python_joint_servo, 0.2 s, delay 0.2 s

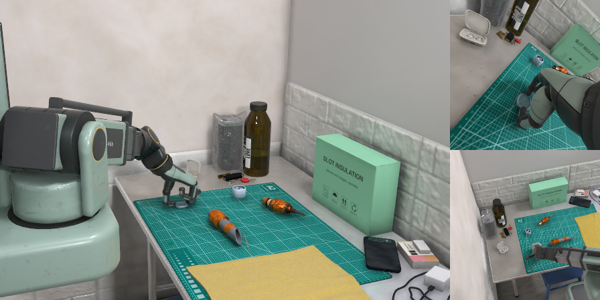R joints -57 72 54 49 -37 -56 74, 422 418 3, 0 0 -100, 100 0 0, 18, tips 17 23 107, 17 68 108, 6 45 65, -10 42 57. Torso joints 350. Camera -24 -980 661, 36 88 -32, 93 -37 2
arm.servo_j([-0.994, 1.261, 0.054, 0.049, -0.653, -0.978, 1.291])
arm.gripper.move(0.018)
arm.move_thumb(0.017, 0.023, 0.107)
arm.move_index(0.017, 0.068, 0.108)
arm.move_middle(0.006, 0.045, 0.065)
arm.move_ring(-0.010, 0.042, 0.057)
torso.move(0.350)

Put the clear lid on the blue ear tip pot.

arm.servo_j([-0.968, 1.350, 0.053, 0.048, -0.614, -1.034, 1.204])
arm.gripper.move(0.014)
arm.move_thumb(0.017, 0.025, 0.105)
arm.move_index(0.018, 0.064, 0.106)
arm.move_middle(0.006, 0.045, 0.064)
